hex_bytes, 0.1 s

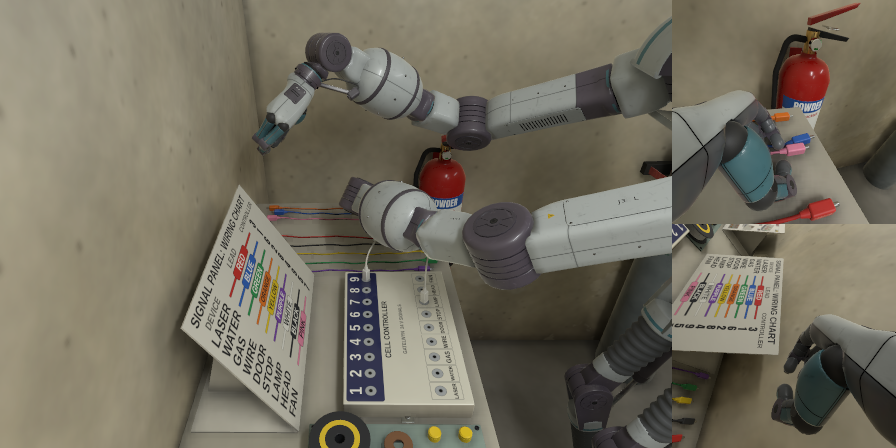R -171 447 970, -54 83 13, -36 -9 -93, 8, tips 24 38 133, 26 79 135, 9 54 92. L 193 758 1109, 61 80 0, -3 2 -100, 8, tips 24 -38 133, 26 -78 135, 8 -54 93. Base. Camera 761, -2 56 83, 100 3 0

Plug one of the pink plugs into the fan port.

800800800800800800EEF800800800800800800800800800800800800800800800EEA800800800800800800800800800800800800
